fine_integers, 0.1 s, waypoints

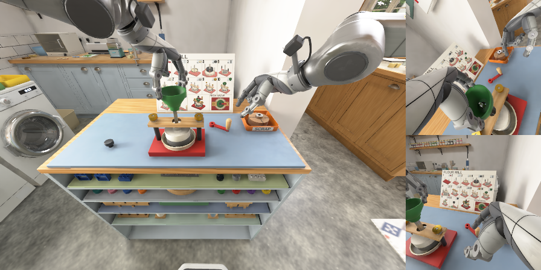R 519 -113 183, 0 58 -82, 100 -1 0, 28, tips 14 20 134, 17 81 135, 6 47 80, -11 44 71. L 533 100 232, 0 1 -100, -86 50 1, 75, tips 11 -6 134, 26 -97 135, 7 -97 135, -11 -46 60. Camera 140 1 382, 77 1 -63, 2 -100 0
51894,-11264,18290,-18761,-18616,-5945,2814,1351,1982,13424,1659,8132,13520,632,4700,7996,-1059,4354,7106,53333,10025,23157,-15664,27229,94,7507,1130,-615,13400,2572,-9737,13532,685,-9747,13529,-1089,-4621,6015

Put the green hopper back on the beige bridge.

51956,-11225,18302,-18767,-18620,-5938,2848,1373,2030,13425,1653,8108,13516,622,4718,7930,-1059,4369,7077,53324,10073,22072,-15501,27312,31,6098,1170,-2313,13368,2460,-8877,13602,642,-9011,13487,-1087,-4566,6039
